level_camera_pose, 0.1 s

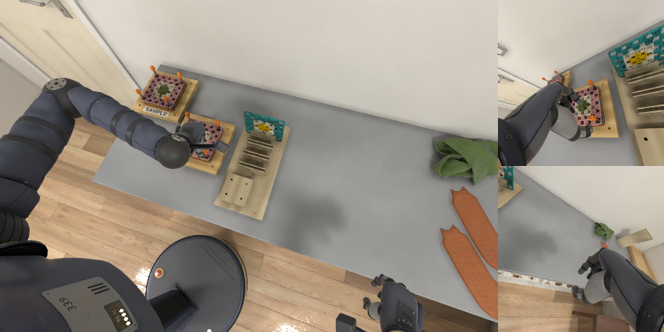R 252 596 -89, 0 100 0, 58 0 82, 15, tips 15 26 124, 15 68 126, 6 43 74, -10 40 66, -22 39 59. L -175 631 310, 0 100 2, 4 2 -100, 30, tips 15 -15 125, 15 -77 126, 7 -43 74, -10 -40 66, -21 -39 60. Base. Camera 794, -5 93 35, 100 5 0
R563649228500600500558500582015t500500500i500500500m500500500r500500500l500500500 L456658328500600502504502400030t500500500i500500500m500500500r500500500l500500500 B500500500

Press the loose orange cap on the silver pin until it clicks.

L454663329499600503522504402020t500492500i500505500m500499499
